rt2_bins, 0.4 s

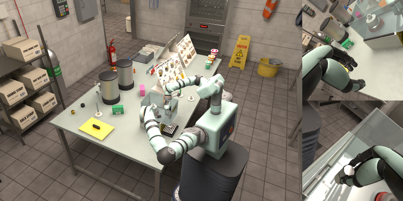R 401 -4 180, -19 -13 -97, -24 97 -8, 15, tips 15 24 106, 18 56 107, 2 47 104. L 381 313 321, 0 0 -100, -86 50 0, 30, tips 12 -18 104, 18 -61 105, 3 -61 105. Base. Camera -314 1077 1314, 51 -61 -61, -77 -64 0

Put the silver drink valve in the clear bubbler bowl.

0 128 128 127 128 128 128 200 128 107 134 129 140 131 126 138 132 128 128 128 128 128 128 160 128 128 128 128 128 128 128 128 128 128 128 128
